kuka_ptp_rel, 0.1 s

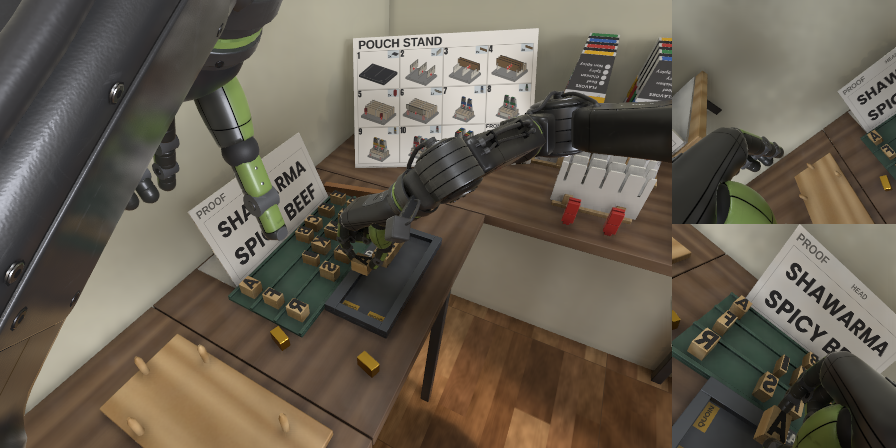R joints 58 43 -70 124 31 -88 72, 463 -132 65, 5 0 -100, 100 0 5, 13, tips 15 28 124, 15 68 125, 6 45 63, -10 42 56, -22 42 51. L joints 98 32 -56 111 72 -114 67, 448 116 352, 0 0 -100, -100 0 0, 96, tips 15 12 123, 21 -106 124, 4 -106 125, -13 -107 122, -28 -104 102. Torso joints 355. Base. Camera 240 256 514, 44 -63 -64, -85 -52 -7

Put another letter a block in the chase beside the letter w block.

R: PTP_REL {A1 -0.73, A2 0.10, A3 -0.39, A4 0.49, A5 -1.12, A6 0.16, A7 0.56}
R: GRIP(0.0)
